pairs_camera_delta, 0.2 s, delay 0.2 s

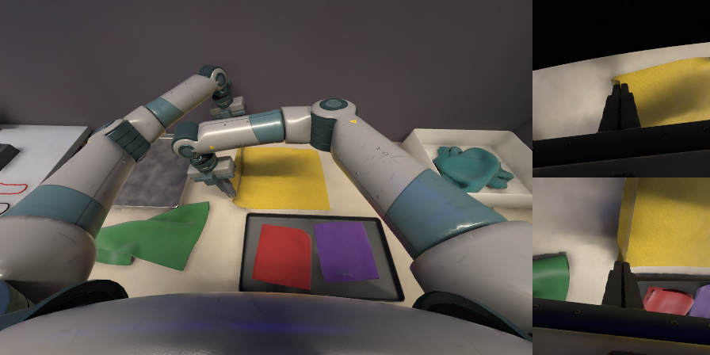R -121 55 666, 25 56 79, 97 -11 -23, 2. L -107 -179 824, 25 56 79, 97 -11 -23, 2. Base. Camera 659, 0 -56 -83

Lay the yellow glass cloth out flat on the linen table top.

R: position x=-38 y=+23 z=+36 rotation rx=+0.2 ry=+6.7 rz=-4.4 grip=+3 | L: position x=-35 y=+24 z=+36 rotation rx=-0.2 ry=+6.9 rz=-4.7 grip=-2 | base forward=+0 left=+0 turn_left=+0.0
